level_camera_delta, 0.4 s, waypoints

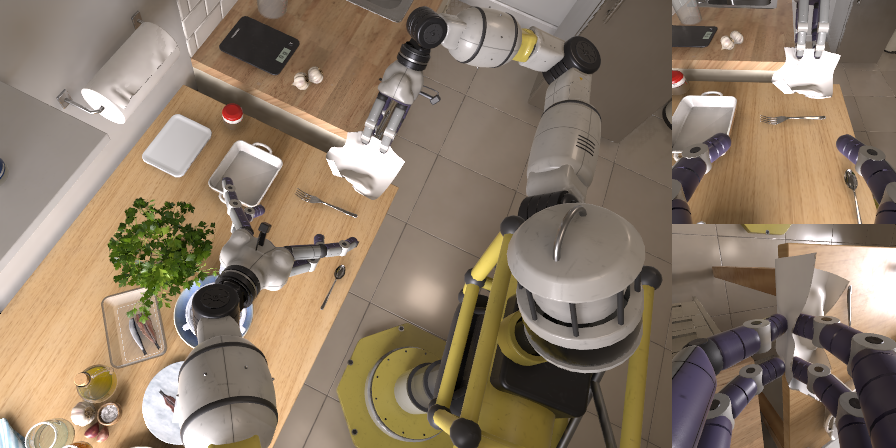R 259 1206 794, -23 85 -47, -37 -53 -76, 0, tips 29 -7 235, 29 17 236, -29 13 236, -29 -11 235. L 10 1060 464, 39 46 80, 90 -1 -43, 202, tips 29 159 208, 29 -164 206, -29 -80 235, -29 80 235. Camera 1295, 10 91 39, 99 -11 0

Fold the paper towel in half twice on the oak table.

R500500500t501516493i500474488m500475488r500522490 L499500500t500500500i500499500r500501500
